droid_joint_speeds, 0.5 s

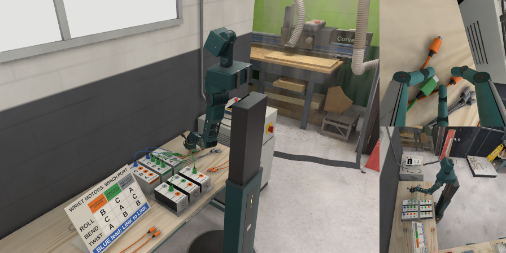R joints 30 11 64 13 -35 86, 466 -294 35, 15 -70 -70, -78 -52 35, 39, tips 0 -28 152, 24 14 152, -24 14 153. Torso joints 839. Base. Camera -713 1184 1252, 56 -67 -48, -78 -63 -2

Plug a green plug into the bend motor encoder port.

[0.00, 0.02, -0.07, 0.02, 0.05, -0.03, 0.74, 0.000, 0.000, 0.000, 0.000, 0.000, 0.000, 0.000, 0.000, 0.000, 0.000, 0.000, 0.000, 0.000]
